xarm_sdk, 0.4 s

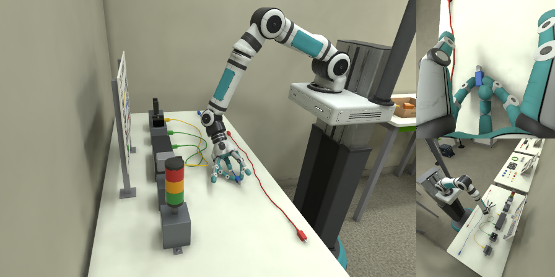R 518 194 12, -22 67 -71, 29 -65 -70, 61, tips 0 -92 146, 111 -36 130, 2 0 140, 12 -17 93, -25 -8 150. Base. Camera 838 958 597, -23 -86 -46, -97 24 5
arm.set_servo_cartesian([518.0, 194.4, 11.7, -135.3, -2.9, 20.9])
arm.set_gripper_position(326)
arm.move_thumb(0.0, -92.3, 145.7)
arm.move_index(111.2, -36.1, 129.5)
arm.move_middle(1.6, -0.4, 140.5)
arm.move_ring(12.1, -17.1, 93.1)
arm.move_little(-24.6, -8.3, 149.9)
base.move(0.0, 0.0, 0.0)

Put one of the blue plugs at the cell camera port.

arm.set_servo_cartesian([517.9, 194.8, 17.6, -135.3, -3.0, 20.9])
arm.set_gripper_position(358)
arm.move_thumb(0.0, -96.3, 144.7)
arm.move_index(111.7, -35.8, 129.2)
arm.move_middle(-6.3, -1.2, 136.3)
arm.move_ring(11.8, -16.6, 93.5)
arm.move_little(-17.0, -5.0, 147.1)
base.move(-0.1, 0.0, 0.0)
